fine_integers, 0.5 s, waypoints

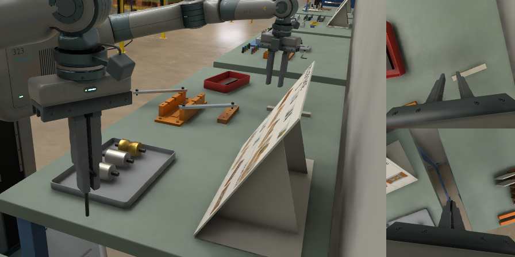R 693 -419 156, 0 0 -100, -39 -92 0, 4. L 719 524 92, 0 0 -100, 99 -13 0, 34. Base. Camera 1052 -806 467, -40 83 -39, 89 45 5
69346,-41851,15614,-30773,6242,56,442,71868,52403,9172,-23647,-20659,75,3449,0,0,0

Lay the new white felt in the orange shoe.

69285,-42020,15590,-30764,6241,62,0,71789,52294,9284,-23641,-20660,72,3449,662,1438,-362
